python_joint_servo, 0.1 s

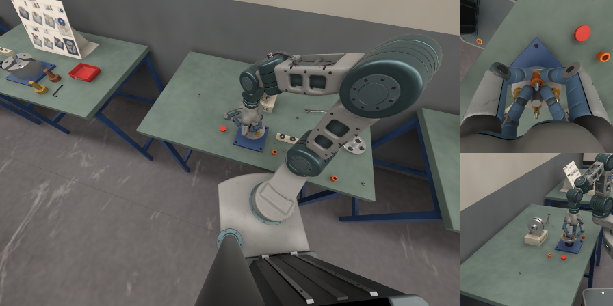R joints 44 -83 -5 132 0 53 61, 383 48 105, 0 0 -100, 92 -38 0, 27, tips 0 -23 157, 23 0 156, 0 24 157, -22 0 156. Torso joints 584. Base. Camera 0 158 684, 42 -4 -91, -9 -100 0
arm.servo_j([0.769, -1.451, -0.094, 2.312, 0.005, 0.924, 1.073])
arm.gripper.move(0.027)
arm.move_thumb(0.000, -0.023, 0.157)
arm.move_index(0.023, 0.000, 0.156)
arm.move_middle(0.000, 0.024, 0.157)
arm.move_ring(-0.022, 0.000, 0.156)
torso.move(0.584)
base.move(0.000, 0.000, 0.000)

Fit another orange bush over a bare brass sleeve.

arm.servo_j([0.769, -1.451, -0.096, 2.310, 0.005, 0.927, 1.073])
arm.gripper.move(0.034)
arm.move_thumb(0.000, -0.028, 0.157)
arm.move_index(0.028, 0.000, 0.158)
arm.move_middle(0.000, 0.028, 0.157)
arm.move_ring(-0.028, 0.000, 0.158)
